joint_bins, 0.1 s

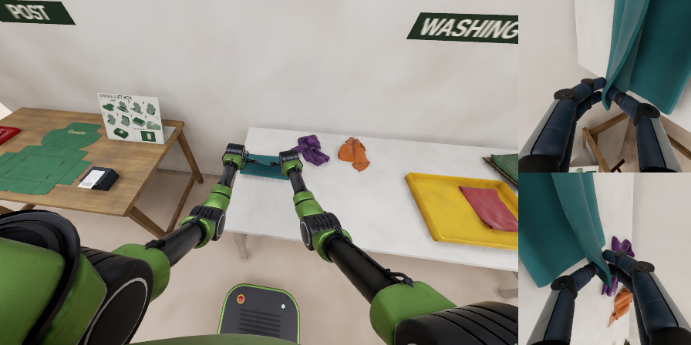R joints -17 36 53 -6 -74 22, 796 -54 96, 83 -5 -56, 56 -4 83, 0, tips 0 -8 146, 12 5 148, -12 8 148. L joints -3 31 62 0 -78 1, 799 188 100, 82 -2 -57, -56 2 -82, 0, tips 0 10 146, 12 -6 148, -12 -8 148. Torso joints 642. Base. Head 8 52. Camera 110 11 861, 61 9 -79, 14 -99 0

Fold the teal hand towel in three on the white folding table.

128 127 128 128 127 129 0 128 128 128 128 128 128 128 128 128 128 127 128 128 127 128 0 128 128 128 128 128 128 128 128 128 128 128 128 128 128 128
